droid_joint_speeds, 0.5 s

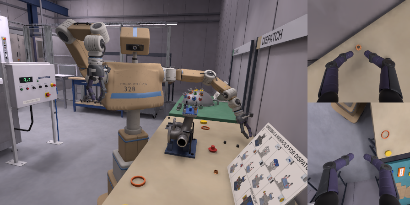R joints 152 29 -138 99 -74 48 113, 375 -318 353, 0 0 -100, 86 51 0, 24, tips 0 -20 145, 0 20 146. L joints 94 68 -129 65 -26 5 -158, 480 642 60, 51 14 -85, 26 -97 0, 27, tips 0 22 146, 0 -21 147. Torso joints 566. Base. Camera 1221 -461 523, -87 45 -22, 45 89 4

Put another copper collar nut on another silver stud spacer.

[0.00, 0.00, 0.00, 0.00, 0.00, 0.00, 0.00, 0.81, 0.000, 0.000, 0.000, 0.000, 0.000, 0.000, -0.13, -0.09, 0.02, -0.15, 0.08, 0.06, 0.06, 0.79, 0.000, 0.000, 0.000, 0.000, 0.000, 0.000, 0.000, 0.000, 0.000, 0.000]
